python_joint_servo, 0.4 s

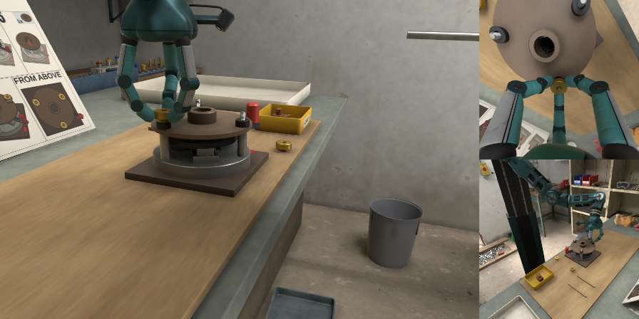R joints -49 37 57 -39 -104 -79, 440 317 114, 0 0 -100, -53 85 0, 23, tips 0 -20 153, 17 10 152, -17 10 153. Torso joints 842. Base. Camera 21 681 237, 58 -74 -34, -78 -62 2
arm.servo_j([-0.863, 0.641, 0.991, -0.681, -1.814, -1.370])
arm.gripper.move(0.023)
arm.move_thumb(0.000, -0.020, 0.153)
arm.move_index(0.017, 0.010, 0.152)
arm.move_middle(-0.017, 0.010, 0.153)
torso.move(0.842)
base.move(0.000, 0.000, 0.000)

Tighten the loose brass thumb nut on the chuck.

arm.servo_j([-0.849, 0.444, 1.342, -0.595, -1.423, -2.117])
arm.gripper.move(0.029)
arm.move_thumb(0.000, -0.024, 0.153)
arm.move_index(0.019, 0.011, 0.153)
arm.move_middle(-0.020, 0.012, 0.153)
